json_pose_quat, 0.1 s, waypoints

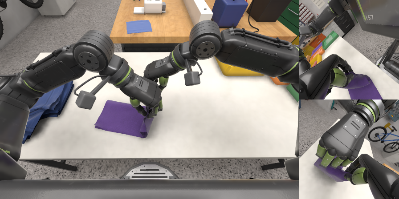R 376 -20 155, 0 0 -100, 20 98 0, 0, tips 15 39 125, 21 51 126, 3 51 126, -12 47 122, -28 49 109. L 285 9 160, -1 -1 -100, 20 98 -1, 0, tips 16 -42 122, 21 -56 125, 4 -56 125, -12 -51 122, -27 -53 110. Base. Head 0 55. Camera 94 0 510, 57 0 -82, 0 -100 0
{"right": {"position": [0.376, -0.020, 0.155], "rotation": [0.002, 0.101, 0.995, 0.000], "gripper": 0.000, "thumb": [0.015, 0.039, 0.125], "index": [0.021, 0.051, 0.126], "middle": [0.003, 0.051, 0.126], "ring": [-0.012, 0.047, 0.122], "little": [-0.028, 0.049, 0.109]}, "left": {"position": [0.285, 0.009, 0.160], "rotation": [0.002, -0.100, -0.995, 0.003], "gripper": 0.000, "thumb": [0.016, -0.042, 0.122], "index": [0.021, -0.056, 0.125], "middle": [0.004, -0.056, 0.125], "ring": [-0.012, -0.051, 0.122], "little": [-0.027, -0.053, 0.110]}, "base": [0.000, 0.000, 0.000], "head": [-0.001, 0.961]}

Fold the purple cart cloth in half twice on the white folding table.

{"right": {"position": [0.376, -0.020, 0.154], "rotation": [-0.001, 0.101, 0.995, -0.001], "thumb": [0.017, 0.061, 0.117], "index": [0.020, 0.038, 0.121], "middle": [0.004, 0.045, 0.123], "little": [-0.027, 0.050, 0.109]}, "left": {"position": [0.285, 0.009, 0.158], "rotation": [0.003, -0.100, -0.995, 0.006], "thumb": [0.017, -0.053, 0.118], "index": [0.021, -0.048, 0.121], "middle": [0.004, -0.052, 0.123], "ring": [-0.012, -0.052, 0.122], "little": [-0.028, -0.054, 0.110]}, "head": [-0.009, 0.961]}
